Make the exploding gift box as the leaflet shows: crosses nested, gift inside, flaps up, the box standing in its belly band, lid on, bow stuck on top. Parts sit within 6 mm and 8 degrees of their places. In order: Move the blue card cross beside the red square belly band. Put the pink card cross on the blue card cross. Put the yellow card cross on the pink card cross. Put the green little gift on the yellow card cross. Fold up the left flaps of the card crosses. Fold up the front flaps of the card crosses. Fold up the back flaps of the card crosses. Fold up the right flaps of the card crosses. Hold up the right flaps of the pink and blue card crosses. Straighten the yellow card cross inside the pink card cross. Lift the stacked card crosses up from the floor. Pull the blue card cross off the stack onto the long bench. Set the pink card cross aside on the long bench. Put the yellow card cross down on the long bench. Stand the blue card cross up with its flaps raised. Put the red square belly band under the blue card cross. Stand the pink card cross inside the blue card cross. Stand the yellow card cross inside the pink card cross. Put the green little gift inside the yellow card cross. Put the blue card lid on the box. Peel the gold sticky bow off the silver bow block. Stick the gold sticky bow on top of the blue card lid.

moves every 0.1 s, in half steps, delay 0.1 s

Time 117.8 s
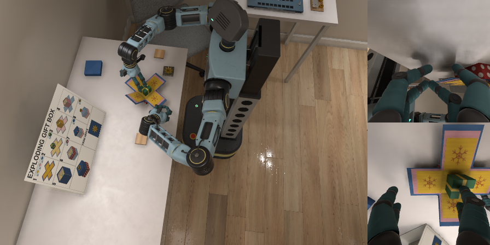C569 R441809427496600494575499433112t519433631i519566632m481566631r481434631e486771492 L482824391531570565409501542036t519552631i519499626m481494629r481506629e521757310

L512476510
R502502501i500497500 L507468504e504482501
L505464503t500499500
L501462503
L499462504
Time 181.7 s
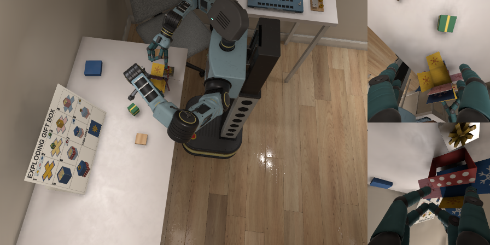C569 R467801454451566442577502437064t519497629i519577627m481506629r481493629e527793548 L464790401516597519422501563112t519566631i519434631m481434631r481567631e504724332

hold
hold
hold
hold
hold
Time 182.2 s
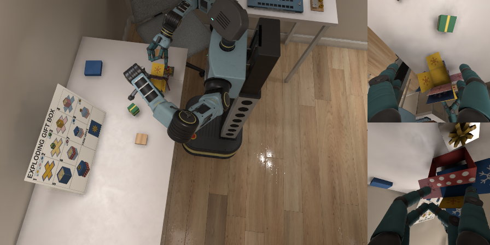C569 R467801454451566442577502437064t519497629i519577627m481506629r481493629e527793548 L464790401516597519422501563112t519566631i519434631m481434631r481567631e504724332

hold
hold
hold
hold
hold
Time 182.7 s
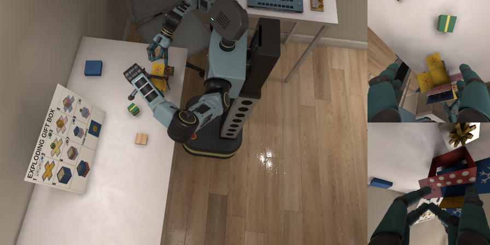C569 R467801454451566442577502437064t519497629i519577627m481506629r481493629e527793548 L464790401516597519422501563112t519566631i519434631m481434631r481567631e504724332

hold
hold
hold
hold
hold
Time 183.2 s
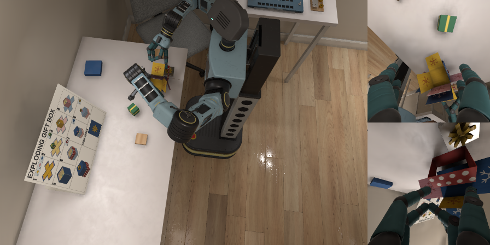C569 R467801454451566442577502437064t519497629i519577627m481506629r481493629e527793548 L464790401516597519422501563112t519566631i519434631m481434631r481567631e504724332

hold
hold
hold
hold
hold
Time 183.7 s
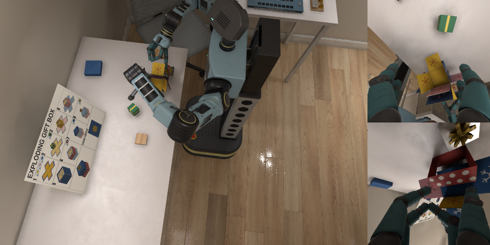C569 R467801454451566442577502437064t519497629i519577627m481506629r481493629e527793548 L464790401516597519422501563112t519566631i519434631m481434631r481567631e504724332

hold
hold
hold
hold
hold
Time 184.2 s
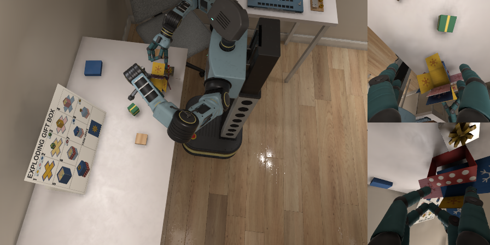C569 R467801454451566442577502437064t519497629i519577627m481506629r481493629e527793548 L464790401516597519422501563112t519566631i519434631m481434631r481567631e504724332

hold
hold
hold
hold
hold
